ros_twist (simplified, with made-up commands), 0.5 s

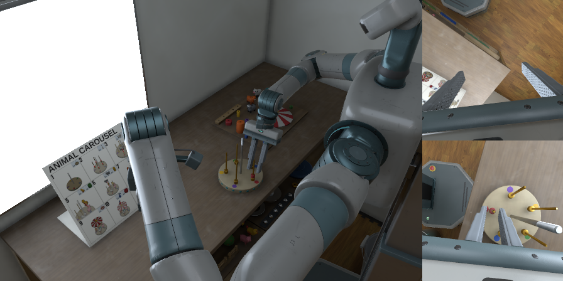R 405 -90 841, 1 34 -94, 100 -4 0, 27. L 384 481 1154, 0 0 -100, -55 83 0, 128. Base. Camera 19 877 1818, 39 -67 -63, -86 -50 -1

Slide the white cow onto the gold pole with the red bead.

right_twist: {linear: {x: 0.054, y: -0.126, z: 0.133}, angular: {x: 0.00, y: -0.01, z: -0.79}}
right_gripper: {position: 0.027}
left_twist: {linear: {x: 0.000, y: 0.001, z: 0.000}, angular: {x: 0.00, y: 0.00, z: 0.00}}
left_gripper: {position: 0.128}
cmd_vel: {linear: {x: 0.000, y: 0.000}, angular: {z: 0.000}}
